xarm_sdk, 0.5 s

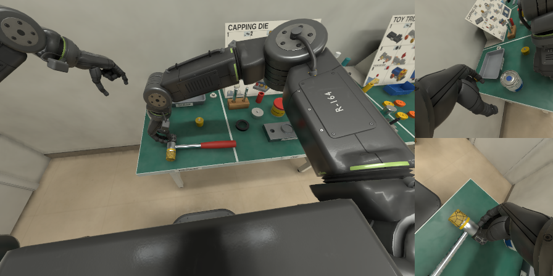R 419 98 55, -2 -38 -93, 5 92 -38, 3, tips 13 34 105, 20 53 105, 5 48 105, -9 34 55, -18 33 50. L 540 232 202, 0 0 -100, -71 71 0, 38, tips 13 -4 105, 13 -74 106, 5 -36 63, -8 -34 56, -17 -33 50. Base. Camera 124 -7 486, 54 -7 -84, -13 -99 0
right.set_servo_cartesian([419.2, 97.9, 55.2, -157.9, 0.1, 176.7])
right.set_gripper_position(36)
right.move_thumb(12.5, 34.3, 104.7)
right.move_index(20.1, 52.5, 105.4)
right.move_middle(5.0, 48.0, 105.4)
right.move_ring(-8.6, 34.1, 54.8)
right.move_little(-17.5, 33.0, 49.6)
left.set_servo_cartesian([539.7, 231.9, 202.0, 179.9, 0.1, -134.9])
left.set_gripper_position(402)
left.move_thumb(12.8, -4.4, 104.7)
left.move_index(13.1, -73.8, 105.5)
left.move_middle(5.2, -36.4, 62.9)
left.move_ring(-8.3, -34.0, 55.8)
left.move_little(-17.5, -32.7, 50.2)
base.move(0.0, 0.0, 0.0)

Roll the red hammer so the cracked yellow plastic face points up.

right.set_servo_cartesian([417.8, 97.7, 50.7, -162.4, -0.3, 178.0])
right.set_gripper_position(397)
right.move_thumb(12.5, 11.8, 104.7)
right.move_index(20.2, 66.6, 105.4)
right.move_middle(5.1, 66.4, 105.5)
right.move_ring(-8.7, 34.2, 55.1)
right.move_little(-17.3, 33.1, 49.8)
left.set_servo_cartesian([539.2, 231.8, 202.3, 179.8, 0.1, -134.9])
left.set_gripper_position(399)
left.move_thumb(12.8, -4.2, 104.7)
left.move_index(13.0, -74.0, 105.5)
left.move_middle(5.2, -36.7, 63.3)
left.move_ring(-8.4, -34.4, 55.5)
left.move_little(-17.8, -32.8, 49.4)
base.move(0.1, -0.1, 0.0)
